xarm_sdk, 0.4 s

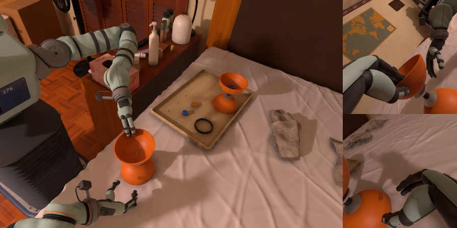R 633 41 53, -28 85 -46, 94 13 -33, 48, tips 13 9 105, 17 70 105, 3 70 105. L 553 168 144, 48 -29 -83, -65 51 -56, 0, tips 12 -33 104, 19 -43 105, 3 -45 105. Base. Camera 837 -127 687, -29 61 -74, 85 52 9
right.set_servo_cartesian([633.3, 41.3, 52.6, -144.1, -55.6, 66.8])
right.set_gripper_position(510)
right.move_thumb(13.1, 8.9, 104.6)
right.move_index(17.3, 69.6, 105.1)
right.move_middle(3.4, 70.2, 105.2)
left.set_servo_cartesian([552.7, 168.1, 143.6, -146.1, 3.4, -125.8])
left.set_gripper_position(0)
left.move_thumb(12.2, -32.7, 103.6)
left.move_index(18.8, -43.3, 105.3)
left.move_middle(2.8, -45.2, 104.7)
base.move(0.0, 0.0, 0.0)

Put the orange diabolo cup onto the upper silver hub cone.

right.set_servo_cartesian([633.4, 41.4, 52.5, -144.1, -55.6, 66.8])
right.set_gripper_position(506)
right.move_thumb(13.0, 9.5, 104.6)
right.move_index(17.3, 69.5, 105.1)
right.move_middle(3.4, 70.5, 105.2)
left.set_servo_cartesian([554.5, 171.1, 139.1, -145.6, 0.0, -125.8])
left.move_thumb(13.2, -50.5, 95.7)
left.move_index(16.4, -32.4, 99.4)
left.move_middle(4.4, -37.2, 99.7)
base.move(0.0, 0.1, 0.0)
